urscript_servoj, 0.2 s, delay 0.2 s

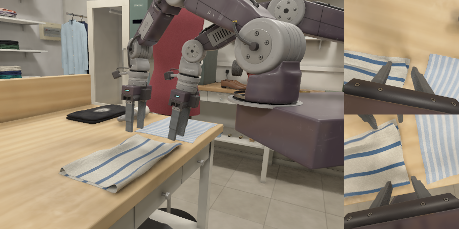R joints -57 64 57 1 49 12, 360 271 908, 8 14 -99, 70 -71 -4, 52. L joints 23 53 81 -5 45 25, 475 385 907, -1 6 -100, 71 -71 -5, 54. Torso joints 708. Camera -385 535 1154, 93 -31 -22, -31 -95 4
servoj([-0.9864, 1.1186, 1.0029, 0.0116, 0.8536, 0.2014]) # right
rq_move(134) # right
servoj([0.4087, 0.9284, 1.4108, -0.0830, 0.7835, 0.4348]) # left
rq_move(130) # left
set_torso([0.708])

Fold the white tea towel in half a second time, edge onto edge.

servoj([-0.9822, 1.2013, 0.9470, 0.0089, 0.8280, 0.1986]) # right
rq_move(124) # right
servoj([0.4071, 0.9873, 1.4238, -0.0874, 0.7065, 0.4480]) # left
rq_move(125) # left
